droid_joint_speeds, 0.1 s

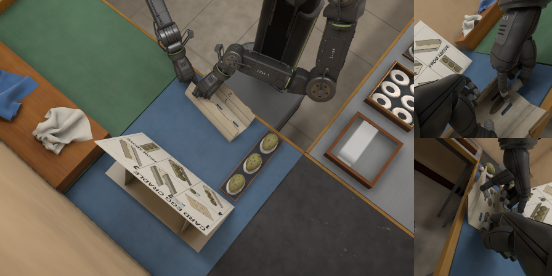R joints 55 48 -102 103 60 -23 -7, 393 -101 7, 0 3 -100, 35 94 3, 0, tips 28 66 79, 24 92 102, 5 34 54, -8 32 49, -18 31 46. L joints 25 23 -70 108 -2 -73 59, 405 -12 38, 4 -1 -100, -96 28 -4, 30, tips 13 -10 91, 13 -68 91, 4 -37 63, -8 -34 55, -18 -33 50. Torso joints 811. Base. Camera 890 391 1419, -24 -20 -95, -64 77 1

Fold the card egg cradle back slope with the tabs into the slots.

[0.00, 0.00, 0.00, 0.00, 0.00, 0.00, 0.00, 1.00, 0.000, 0.000, 0.000, 0.000, 0.000, 0.000, 0.000, 0.000, 0.000, 0.000, 0.000, 0.000, 0.000, 0.000, 0.000, -0.02, 0.01, -0.01, 0.01, -0.02, 0.00, 0.01, 0.64, 0.000, 0.000, 0.000, 0.000, 0.000, 0.000, 0.011, 0.000, -0.009, 0.000, 0.000, 0.000, 0.000, 0.000, 0.000, 0.000, 0.000, 0.000, 0.00]
